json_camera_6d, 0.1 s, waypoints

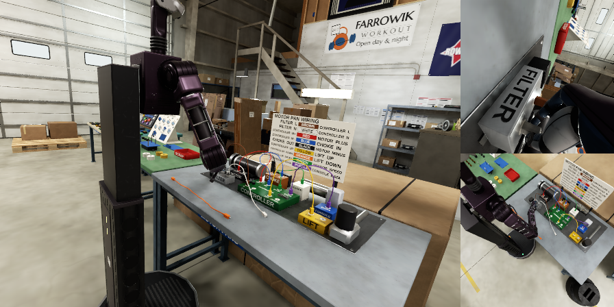R -16 111 1247, 68 43 59, -53 -25 81, 4, tips 11 29 104, 13 52 106, 6 38 53, -8 36 47, -18 35 43. Base. Camera 463, 8 -97 -24
{"arm": {"position": [-0.016, 0.111, 1.247], "rotation": [-0.500, 0.864, -0.059, -0.534, -0.254, 0.807], "gripper": 0.004, "thumb": [0.011, 0.029, 0.104], "index": [0.013, 0.052, 0.106], "middle": [0.006, 0.038, 0.053], "ring": [-0.008, 0.036, 0.047], "little": [-0.018, 0.035, 0.043]}, "base": [0.000, 0.000, 0.000]}

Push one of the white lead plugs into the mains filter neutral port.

{"arm": {"position": [-0.033, 0.095, 1.225], "rotation": [-0.498, 0.865, -0.058, -0.534, -0.253, 0.806], "gripper": 0.013, "thumb": [0.012, 0.020, 0.104], "index": [0.013, 0.060, 0.105], "middle": [0.006, 0.038, 0.055], "ring": [-0.009, 0.035, 0.048], "little": [-0.018, 0.035, 0.044]}, "base": [0.000, 0.000, 0.000]}
